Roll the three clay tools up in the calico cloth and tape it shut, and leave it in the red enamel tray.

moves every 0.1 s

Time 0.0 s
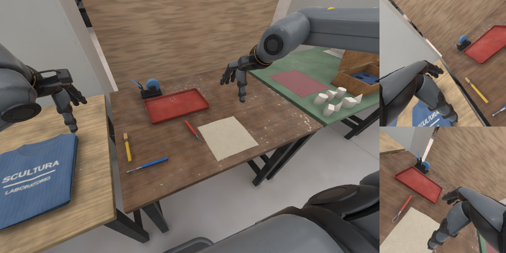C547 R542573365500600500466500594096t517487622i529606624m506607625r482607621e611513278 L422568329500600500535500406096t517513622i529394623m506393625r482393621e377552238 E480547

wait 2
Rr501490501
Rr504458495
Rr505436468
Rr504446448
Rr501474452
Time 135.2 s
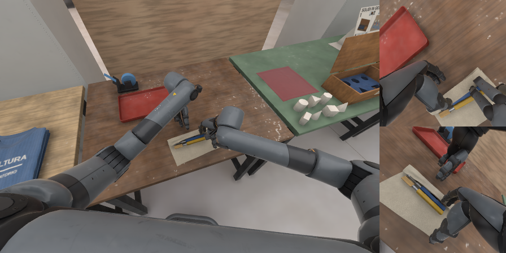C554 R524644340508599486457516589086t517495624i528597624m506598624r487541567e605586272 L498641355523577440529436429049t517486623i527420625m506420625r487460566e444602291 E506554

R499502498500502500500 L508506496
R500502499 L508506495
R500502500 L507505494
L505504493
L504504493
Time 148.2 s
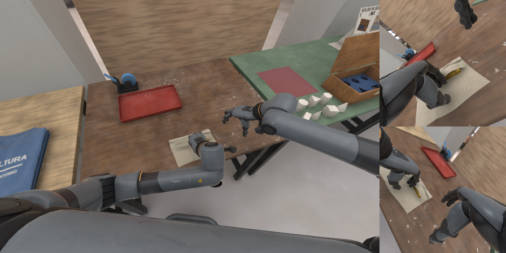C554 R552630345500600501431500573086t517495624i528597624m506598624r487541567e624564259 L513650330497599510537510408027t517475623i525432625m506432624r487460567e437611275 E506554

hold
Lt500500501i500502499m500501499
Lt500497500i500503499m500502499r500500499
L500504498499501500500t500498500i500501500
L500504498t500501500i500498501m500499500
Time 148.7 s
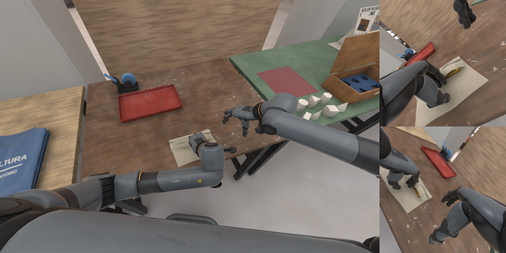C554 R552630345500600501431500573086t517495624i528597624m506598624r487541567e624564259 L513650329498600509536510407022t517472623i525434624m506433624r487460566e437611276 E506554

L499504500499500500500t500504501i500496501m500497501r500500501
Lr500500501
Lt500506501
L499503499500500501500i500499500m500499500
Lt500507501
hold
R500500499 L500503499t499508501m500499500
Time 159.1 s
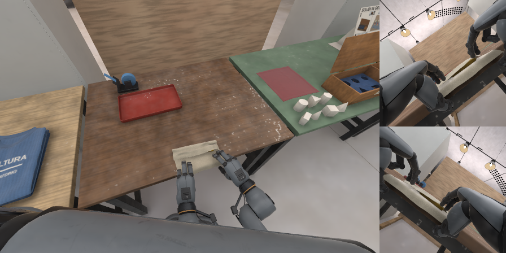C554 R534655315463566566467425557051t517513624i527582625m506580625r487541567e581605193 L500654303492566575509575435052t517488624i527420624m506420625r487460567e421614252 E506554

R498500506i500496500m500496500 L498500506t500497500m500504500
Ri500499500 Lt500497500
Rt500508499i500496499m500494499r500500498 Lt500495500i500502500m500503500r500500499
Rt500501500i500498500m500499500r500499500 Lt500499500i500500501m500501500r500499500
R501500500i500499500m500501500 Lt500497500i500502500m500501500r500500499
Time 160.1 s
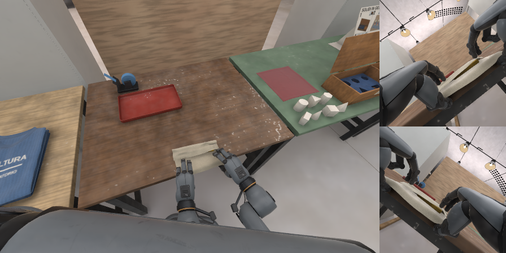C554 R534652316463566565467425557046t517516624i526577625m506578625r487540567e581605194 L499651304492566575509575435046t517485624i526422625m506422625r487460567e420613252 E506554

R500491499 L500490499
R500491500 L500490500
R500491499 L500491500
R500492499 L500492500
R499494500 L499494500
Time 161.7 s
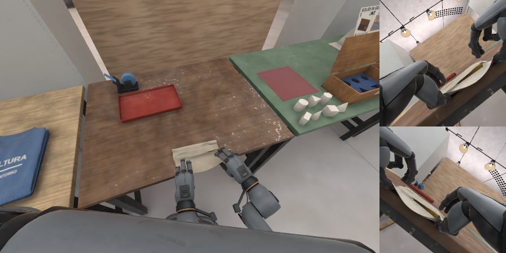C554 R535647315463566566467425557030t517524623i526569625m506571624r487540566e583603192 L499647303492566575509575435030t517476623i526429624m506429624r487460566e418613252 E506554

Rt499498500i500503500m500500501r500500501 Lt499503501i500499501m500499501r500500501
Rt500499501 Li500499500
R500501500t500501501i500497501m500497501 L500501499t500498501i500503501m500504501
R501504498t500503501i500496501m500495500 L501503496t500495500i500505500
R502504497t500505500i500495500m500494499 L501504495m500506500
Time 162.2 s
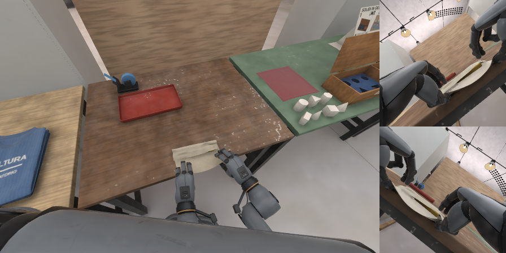C554 R535648315463566565467425557026t517525624i525567625m506567625r487540567e583603192 L499648302492566575509575435024t517473624i525433625m506433625r487460567e419613251 E506554

Rt500503499m500498499 Lt500496499m500502499
Rt500508498i500495498m500496498r500500498 Lt500499500i500502500m500501500
Rt500499500i500499500m500500501r500499500 Li500501500
Rt500504500i500497500m500498500r500500499
Rt501507498i500496499m500497499r500500498
Rt500500501i500501500m500501500r500500501
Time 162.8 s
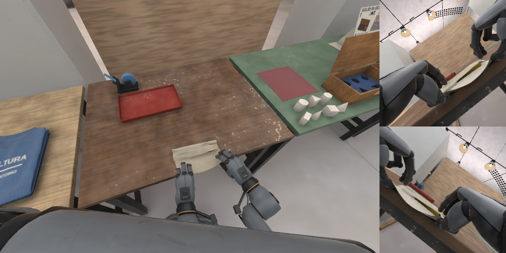C554 R535648315463566566467425557015t517531623i525562624m506564624r487540565e583603191 L499648302492566575509575435020t517471624i525435625m506434625r487460567e419613251 E506554

Rt500498501i500500501m500499501 Lt500498500i500502500m500503500
R501502498t499500501i500498501m500497501r500500502 L500502499t500494500i499505500m500506500
R501505497t500503500 L500504497i499505500
R501504497i500498499m500499499 L501504497t500495499i500503499m500503499
Rt501509498i500496499m500497499r500500498 Lt500499500i500502500m500502500
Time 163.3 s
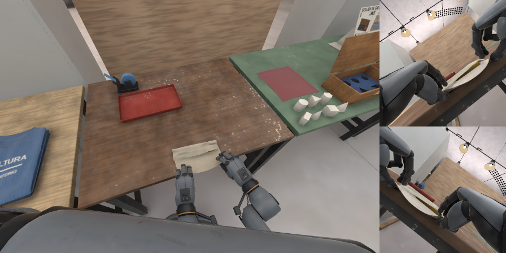C554 R536649314463566566467425557010t517533623i525560625m506560624r487540567e583603191 L499649301492566575509575435010t517466624i525440625m506440625r487460567e419613250 E506554

Rt500501500i500499500m500499500r500501500 Lt500499500m500501500
Rt500503499i500498500m500497500r500500499
Rt501507498i500495499m500495499r500500498
Rt500499500i500500501m500501500r500500501
Rt499497502i500502501m500501501
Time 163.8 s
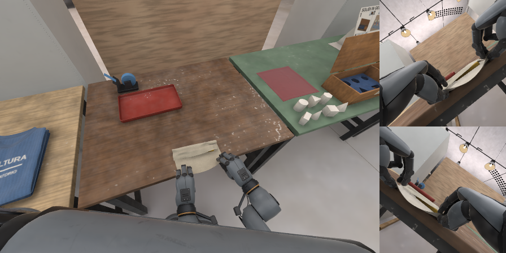C554 R536649314463566566467425557000t518540622i524556624m506556623r487540565e583603191 L500649301492566575509575435008t517465624i525440625m506441625r487460567e419613250 E506554

R500501500t499497502i500499501m500498501 Lt500496500i500505500m500505500
R501502499t499501501i499494500 L500502499t500495500i499506500m500506500e501500503
Rt500505500m500495500 L500503499t500495500i499506500m500506500
Rt500505500i499493499m500495500 Lt500495500i499507500m500506500
Rt500505500i499494499m500495500 Lt500495500i499506499m500506500
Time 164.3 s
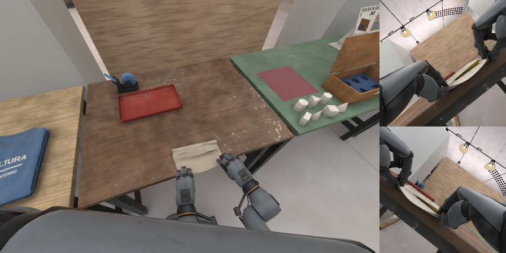C554 R536650313463566566467425557000t517539624i524553625m506554625r487541567e583603191 L500650301492566575509575435000t517461624i524446625m506447625r487460567e420613251 E506554

Rt500506500m500494500 Lt500494500i499506499
Rt501505499i500496499m500498499 Li500504499m500503499
Rt502517494i499491496m500492496r500500498 Lt502483494i499510496m500509495r500500498
Rt504528489i499485494m500487493r500500497 Lt503472488i499516494m500514492r500500497
Rt505534485i498482492m500484491 Lt505465484i498519492m500517490
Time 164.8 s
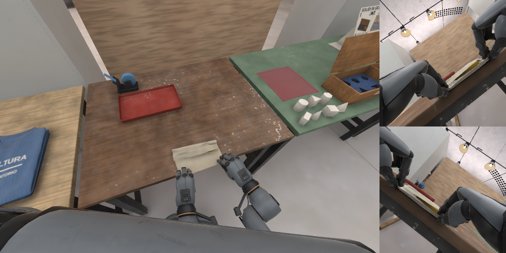C554 R536650313463566566467425557000t515539624i524551625m506551625r487541565e583603191 L500650301492566575509575435000t516461625i524449625m506451625r487460565e420613251 E506554

Rt506533485r500500497 Lr500500497
Rr500500497 Lr500500497
hold
Rr500500497 Lr500500497
Rr500500497
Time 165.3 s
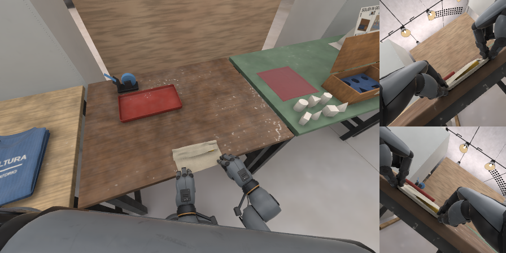C554 R536650313463566566467425557000t515540624i524550625m506551625r487541561e583603191 L500650301492566575509575435000t516460625i524449625m506452625r487460561e420613251 E506554

Lr500500497
Rr500501497 Lr500499497
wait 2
Rr500501499 Lr500499499
hold
Rr500501499 Lr500499499
hold
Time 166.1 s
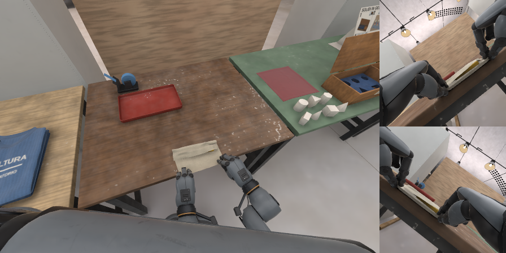C554 R536650313463566566467425557000t515540624i524550625m506551625r486543556e583603191 L500650301492566575509575435000t516460625i524449625m506452625r486457557e420613251 E506554

Lr500499500
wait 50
R500498500499500500500 L500496501499501500500
R499494501498500499500 L499491502497502500500
R499490503495500497500 L499487504494502499500
R499487506493499495500 L499486506492502499500
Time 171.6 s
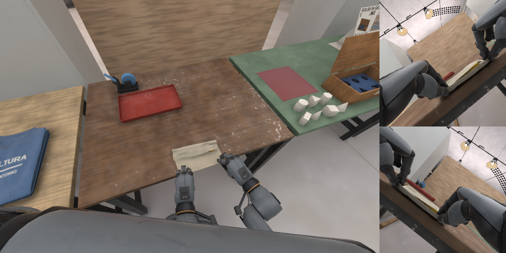C554 R536648314464569563466428560000t515540624i524550625m506551625r486543556e585602191 L499647302494569572508572431000t516460625i524449625m506452625r486457557e417612252 E506554

R498486508491499494500 L499485509489502499500
R497485510488499493500 L498485511487502499500
R497486511487500493500 L497485512486502499500
R496487512487500492500 L496486513485502499500e490493506
R495488513487499492500e539488546 L495487514484502499500e492494508
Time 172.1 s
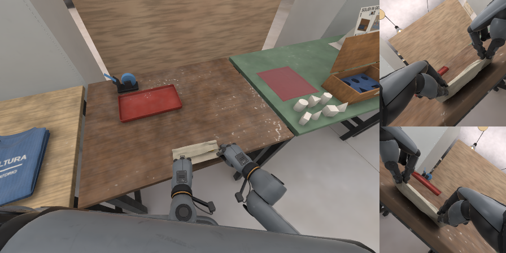C554 R534641319474585546457447573000t515540624i524550625m506551625r486543556e601599203 L498640307497585553506553415000t516460625i524449625m506452625r486457557e411609254 E506554

R495489514486499492500 L496487516484502499500e494495508
R496492515486500492500 L496490518485502500500
R496493516486499492500 L496492519485502500500
R496495517487499492500 L495495520485502499500
R496497518488499492500 L495497520486502499500
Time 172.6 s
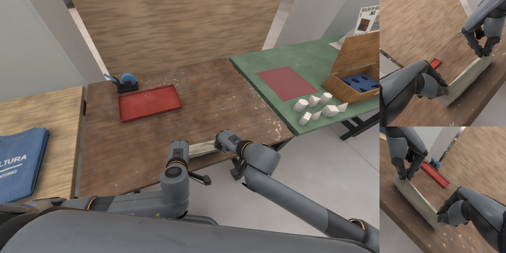C554 R532638326487597522450474583000t515540624i524550625m506550625r486543556e615592232 L496635316500597525503525403000t516459625i524448625m506451625r486457557e409607258 E506554

R495498516489499493500 L495499518487502500500
R495499514489499493500 L495500516488502500500
R496501512491499494500 L496501514490502500500e500496513
R496501510493500496500 L497502512492501500500
R498501505496500498500 L498502507
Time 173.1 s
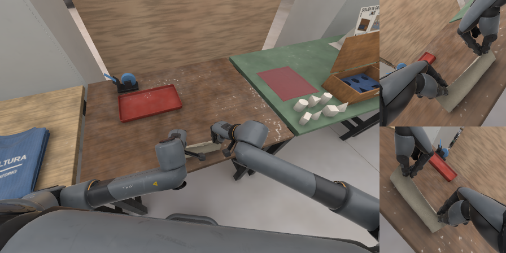C554 R531638333498600504447495585000t515540624i524550625m506551625r486543556e613590251 L494636324501600505499505400000t516459625i524448625m506451625r486457557e410605264 E506554

R500500502 L499501501499500500500
L500499499
hold
R500500500
hold
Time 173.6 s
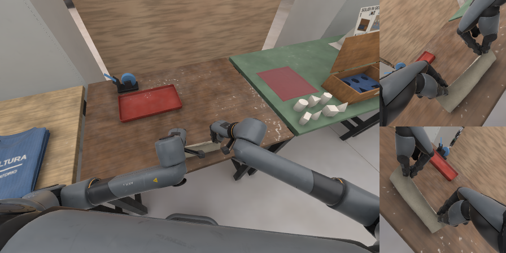C554 R530638333498600503447497585000t515540624i524550625m506551625r486543556e613590252 L494636324501600504499504400000t516459625i524448625m506451625r486457557e410605265 E506554

hold
hold
hold
hold
hold
hold
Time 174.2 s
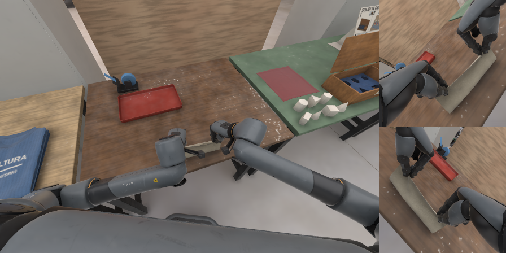C554 R530638333498600503447496585000t515540624i524550625m506551625r486543556e613590252 L494636324501600504499504400000t516459625i524448625m506452625r486457557e410605265 E506554

hold
hold
hold
hold
hold
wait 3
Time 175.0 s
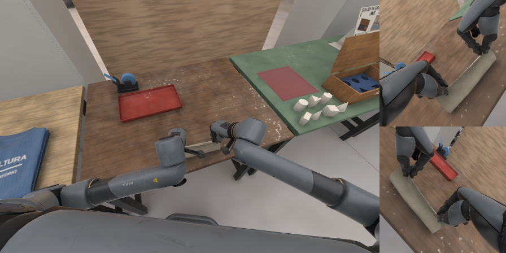C554 R530638333498600503447496585000t515540624i524550625m506551625r486543556e613590252 L494636324501600504499504400000t516459625i524448625m506452625r486457557e410605265 E506554

hold
hold
hold
hold
hold
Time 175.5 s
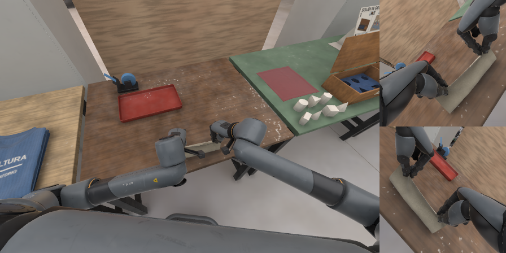C554 R530638333498600503447496585000t515540624i524550625m506551625r486543556e613590252 L494636324501600504499504400000t516459625i524448625m506452625r486457557e410605265 E506554

hold
hold
hold
hold
hold
hold
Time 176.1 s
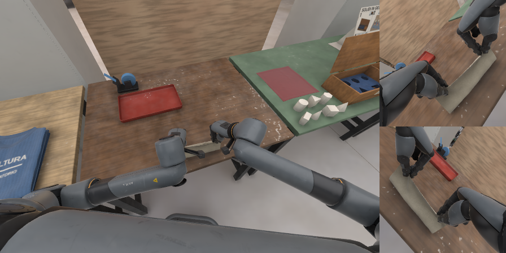C554 R530638333498600503447496585000t515540624i524550625m506551625r486543556e613590252 L494636324501600504499504400000t516459625i524448625m506452625r486457557e410605265 E506554

hold
hold
hold
hold
hold
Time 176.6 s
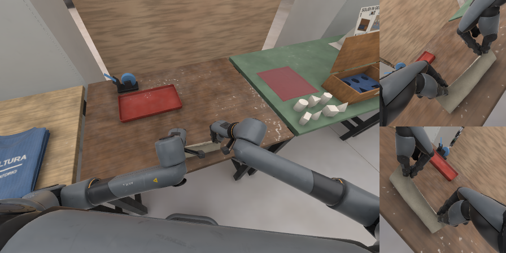C554 R530638333498600503447496585000t515540624i524550625m506551625r486543556e613590252 L494636324501600504499504400000t516459625i524448625m506452625r486457557e410605265 E506554

hold
hold
hold
hold
hold
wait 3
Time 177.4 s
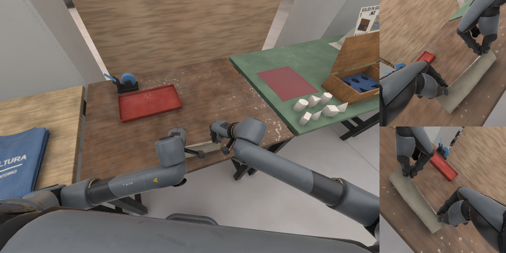C554 R530638333498600503447496585000t515540624i524550625m506551625r486543556e613590252 L494636324501600504499504400000t516459625i524448625m506452625r486457557e410605265 E506554

hold
hold
hold
hold
hold
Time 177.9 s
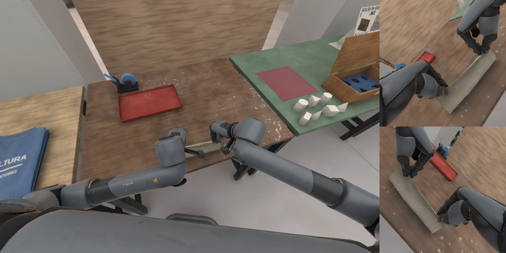C554 R530638333498600503447496585000t515540624i524550625m506551625r486543556e613590252 L494636324501600504499504400000t516459625i524448625m506452625r486457557e410605265 E506554

hold
hold
hold
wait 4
R499501505498500498500 L498502505497500501500
R497503509495500497500 L497504510494500501500
